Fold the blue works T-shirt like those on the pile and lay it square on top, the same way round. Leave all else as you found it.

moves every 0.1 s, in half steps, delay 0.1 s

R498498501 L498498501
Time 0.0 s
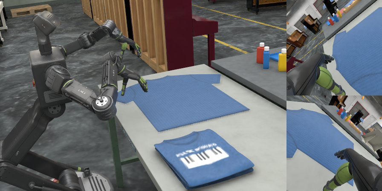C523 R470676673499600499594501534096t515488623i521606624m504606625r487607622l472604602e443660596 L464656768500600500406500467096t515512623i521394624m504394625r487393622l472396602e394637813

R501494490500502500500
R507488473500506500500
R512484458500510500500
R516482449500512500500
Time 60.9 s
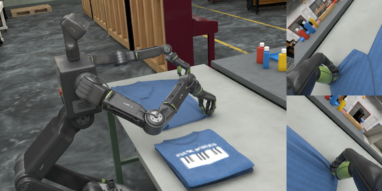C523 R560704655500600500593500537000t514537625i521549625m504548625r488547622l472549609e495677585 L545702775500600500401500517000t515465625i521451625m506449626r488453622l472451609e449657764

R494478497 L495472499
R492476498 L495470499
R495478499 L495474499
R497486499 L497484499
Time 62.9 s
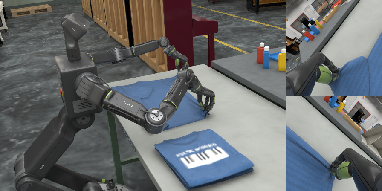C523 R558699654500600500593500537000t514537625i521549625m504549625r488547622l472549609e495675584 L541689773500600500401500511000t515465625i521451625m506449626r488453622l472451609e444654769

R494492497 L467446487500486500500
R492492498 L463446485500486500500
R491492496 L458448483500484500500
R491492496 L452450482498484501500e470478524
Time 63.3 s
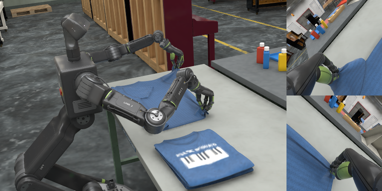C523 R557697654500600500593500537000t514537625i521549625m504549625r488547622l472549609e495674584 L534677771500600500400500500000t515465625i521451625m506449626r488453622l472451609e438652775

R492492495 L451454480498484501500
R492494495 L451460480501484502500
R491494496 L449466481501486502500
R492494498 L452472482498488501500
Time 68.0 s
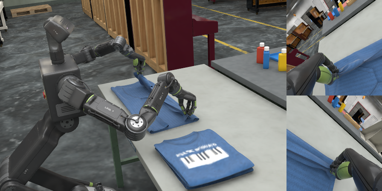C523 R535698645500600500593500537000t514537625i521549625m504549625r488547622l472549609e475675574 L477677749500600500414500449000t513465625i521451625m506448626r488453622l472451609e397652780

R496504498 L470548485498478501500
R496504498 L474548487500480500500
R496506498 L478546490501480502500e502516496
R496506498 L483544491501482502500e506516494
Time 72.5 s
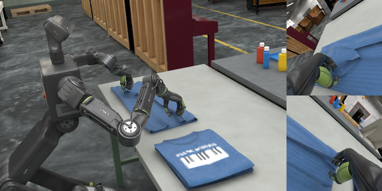C523 R518695638500600500593500537026t515526624i521567626m504567626r487568621l472570609e470675563 L457693730500600500435500424027t515474624i521432625m504432625r487432622l472430609e404655777

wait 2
Rt500499500i500501500m500501500r501501500l500502500 L499498498t500502500i500499500m500498500r500498500l500498500
R501496502500494500500t500489500i500510500m500510500r501510500l500510500 L503494489500506500500t500510500i500490500m500490500r500490500l500489500e507486500
R504494502500488500500r500510500 L507488477500514500500e515474498
R507492500499484498500l500508500 L509486469500518500500e520470495
R507494500501480497500 L509488464500518500500e524468493
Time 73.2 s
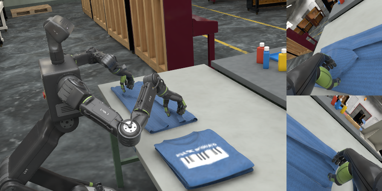C523 R518694639500600500591500541041t515519624i521575626m504575626r488576621l472578609e470675562 L458692728500600500431500427042t515481624i521424625m504424625r487424622l472421610e406652777

R505494501502478499500m500501500 L513488462499520498500e524464490
R505494501500476500500 L513488460499522498500e525468487
R508492502500474500500 L512488458500524500500e525482487
R509494504500474500500 L513488455500526500500e528486484
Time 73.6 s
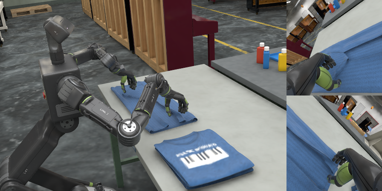C523 R520693639500600500583500556047t515516624i521577626m504578626r487578621l472581609e469673561 L461689720500600500421500439047t515484624i521422625m504422625r487422622l472419609e411645775

R510496506500472500500 L516492453500528500500
R510494506500470500500 L517490450500528500500
R509494504502468499500 L516490449497530499500
R509496504502468499500 L517492446497532499500
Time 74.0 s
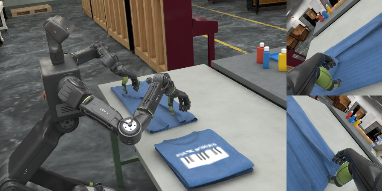C523 R523693640500600500569500573047t515515624i521577626m504578626r487578621l472581609e471672562 L465687709500600501410500456047t515484624i521422625m504422625r487422622l472419609e418643771

R512494505500468500500 L519492445499532498500
R512496505499466498500 L519494442500532500500
R510498506499464498500 L521494441500534500500
R510498506500466500500 L520494439499534498500e529494474
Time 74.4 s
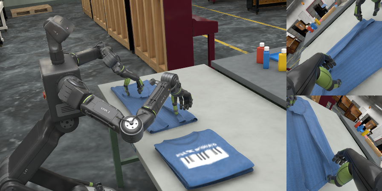C523 R526692641500600500548500588047t515515624i521577626m504578626r487578621l472581609e472671564 L469686697500600500402500480047t515484624i521422625m504422625r487422622l472419609e425643766

R512498505500466500500 L518496440499534498500
R510498506500466500500 L518498440499536498500
R510498506500466500500 L520498439497536499500
R510500506499466498500 L522498438498536501500
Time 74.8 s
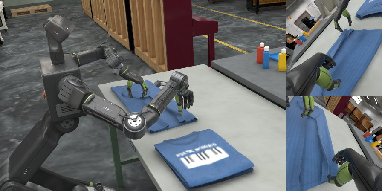C523 R528692642500600500523500597047t515515624i521577626m504578626r487578621l472581609e476670569 L474686683500600501400500507047t515484624i521422625m504422625r487422622l472419609e431642759

R509500504499468498500 L520500439500536500500
R508500505500470500500 L519500438499534498500
R508500505500472500500 L520500439497534499500e525502464
R510500506499474498500e516486530 L519502442497534499500e524500465
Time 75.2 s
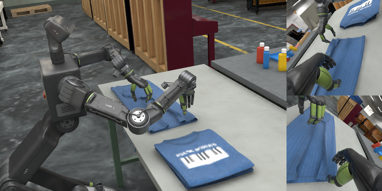C523 R531693643499600500498500600047t515515624i521577626m504578626r487578621l472581609e479669576 L479686669500600501406499534047t515484624i521422625m504422625r487422622l472419609e437643752

R508502505499474498500e515482529 L518502443499534498500
R508500505500476500500 L519502442499534498500
R505504504500478500500 L519508445499532498500
R505502504499480498500 L518506448499530498500
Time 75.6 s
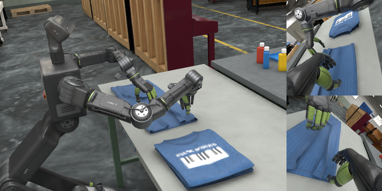C523 R533694643500600500478500598047t515515624i521577626m504578626r487578621l472581609e482666582 L484687656499600501418499557047t515484624i521422625m504422625r487422622l472419609e443644743

R504502502499482498500 L516504449499530498500
R502500503500484500500 L514504450499528498500
R501498502 L514506452497526499500
R498498501500498500500 L514508457498526501500
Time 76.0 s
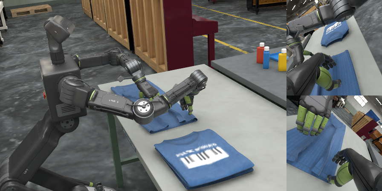C523 R535695644500600500464500593047t515515624i521577626m504578626r487578621l472581609e484663587 L489689644500600501433500575047t515484624i521422625m504422625r487422622l472419609e447646734

L513508460500524500500
L512508461499522498500
L511510463499522498500e508504463
L508510467500520500500e508492463
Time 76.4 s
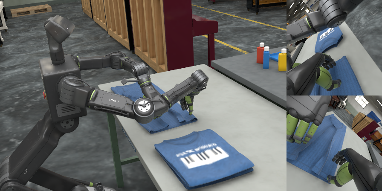C523 R535695644500600500463499593047t515515624i521577626m504578626r487578621l472581609e485663588 L492691634500600500449500586047t515484624i521422625m504422625r487422622l472419609e450648725

L509508472499516498500e507492465
L509508476499514498500e505498469
L504504486500510500500
hold
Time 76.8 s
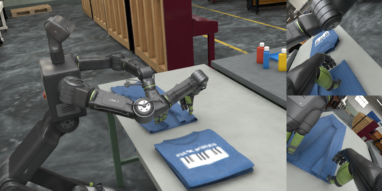C523 R535695644500600500463500593047t515515624i521577626m504578626r487578621l472581609e485663588 L495694627500600500461500592047t515484624i521422625m504422625r487422622l472419609e451647717

hold
hold
L498496501
R497500502 L498500501
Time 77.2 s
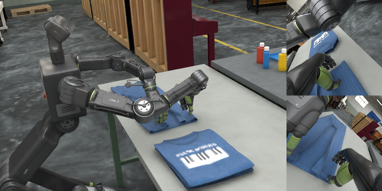C523 R535695644500600500463500593047t515515624i521577626m504578626r487578621l472581609e485663588 L495694627500600500463500593047t515484624i521422625m504422625r487422622l472419609e451647716

R497514502 L498512504
R495528503 L496524505
R493532504 L495530508
R493530504 L495528508
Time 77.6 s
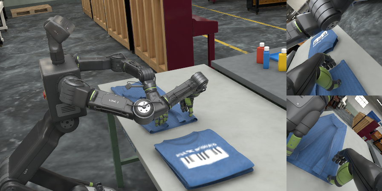C523 R535698644499600500464500593047t515515624i521577626m504578626r487578621l472581609e484665588 L495697627499600500463500593047t515484624i521422625m504422625r487422622l472419609e451649716

R495518503 L496516505
hold
hold
L498498501
hold
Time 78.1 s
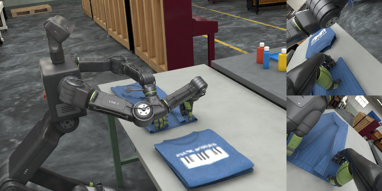C523 R534703645500600500463499593047t515515624i521577626m504578626r487578621l472581609e483667587 L495701628500600500462500593047t515484624i521422625m504422625r487422622l472419609e451652717

hold
hold
R497496502
hold
R497498502
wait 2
L497498502
R498502501 L497502502
R498504501 L499504503
R497504499 L498504501
